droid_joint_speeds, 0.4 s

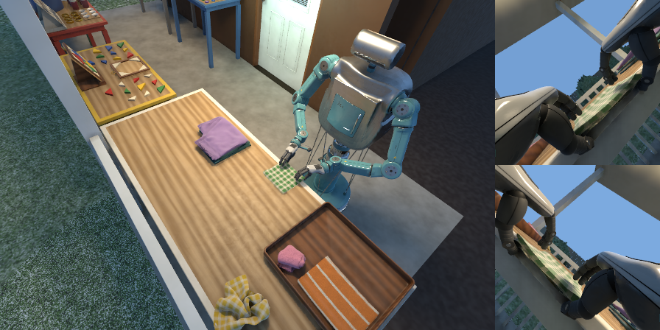R joints 13 25 -56 94 -74 -37 100, 481 -67 805, 69 19 -70, 67 19 72, 46, tips 15 16 125, 21 77 125, 4 77 125. L joints 25 29 -73 95 -67 -49 105, 481 64 806, 69 -19 -70, -67 19 -72, 46, tips 15 -16 124, 21 -77 126, 4 -78 125. Torso joints 329. Base. Camera 1276 557 1970, -41 -49 -77, -80 60 4

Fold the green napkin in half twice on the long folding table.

[0.00, 0.01, 0.00, 0.03, 0.02, -0.01, -0.03, 0.60, 0.000, 0.014, 0.000, 0.000, -0.013, 0.000, 0.000, -0.011, 0.000, -0.01, 0.01, 0.00, 0.02, 0.01, -0.01, -0.02, 0.60, 0.000, -0.014, 0.000, 0.000, 0.015, 0.000, 0.000, 0.011, 0.000, 0.000, 0.000, 0.000, 0.000]
